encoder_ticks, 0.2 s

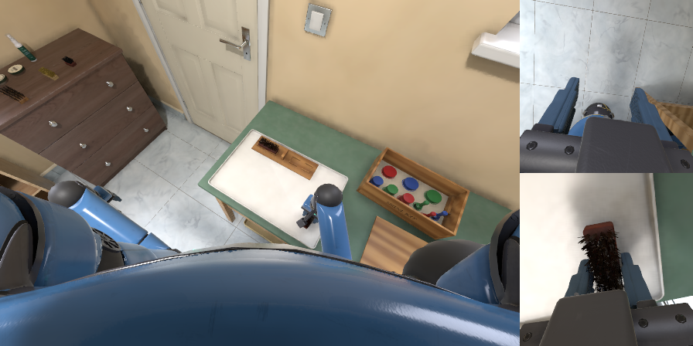R joints -6 -20 125 0 -104 43, 307 -191 42, 0 0 -100, -60 -80 0, 37. L joints 57 1 117 0 -101 0, 298 559 117, 16 25 -95, 84 -54 0, 66. Torso joints 671. Base. Camera 93 2 817, 46 1 -89, 3 -100 0
1978,1820,3465,2047,861,2538,37,2702,2059,3380,2047,901,2043,66,671,0,0,2048

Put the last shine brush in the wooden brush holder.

1982,1925,3395,2047,823,2736,0,2701,2060,3379,2046,902,2044,66,671,0,0,2048
